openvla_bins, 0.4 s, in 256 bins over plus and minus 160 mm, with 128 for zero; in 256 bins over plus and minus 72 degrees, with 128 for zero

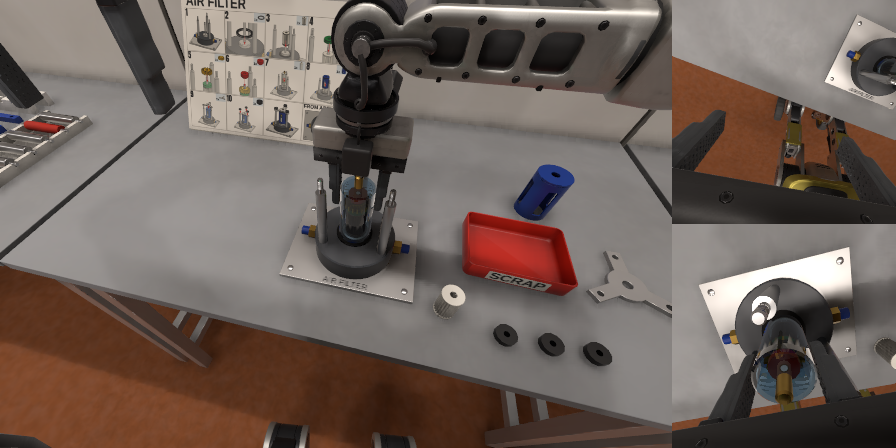R 32 -39 416, 0 64 77, 97 17 -14, 51. L -204 -108 234, 0 64 77, 100 7 -6, 110. Base. Head 5 50. Camera 423, 0 -64 -77

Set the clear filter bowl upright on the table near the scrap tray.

127 124 123 128 128 128 108 128 128 128 128 128 128 255 128 128 128 128 128
